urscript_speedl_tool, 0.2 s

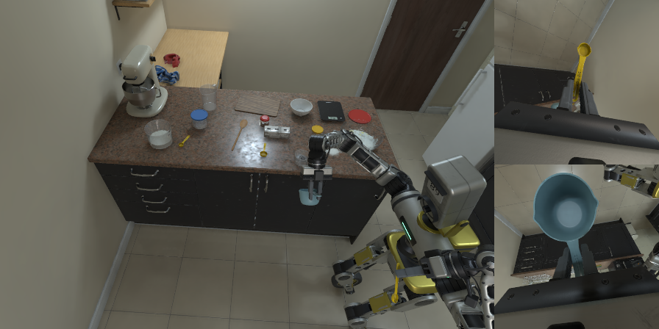R 290 889 637, 2 82 -57, 100 0 3, 19. L 464 786 302, -65 75 12, -75 -62 -23, 13. Base. Camera 1213, 2 74 67, 100 -3 0

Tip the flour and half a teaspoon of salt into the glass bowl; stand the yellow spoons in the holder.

speedl(in_tool([0.000, 0.000, 0.000, 0.00, 0.00, 0.00]), a=5) # right
rq_move(254) # right
speedl(in_tool([0.000, 0.000, 0.000, 0.00, 0.00, 0.00]), a=5) # left
rq_move(254) # left
set_base([0.078, 0.000, -0.03])
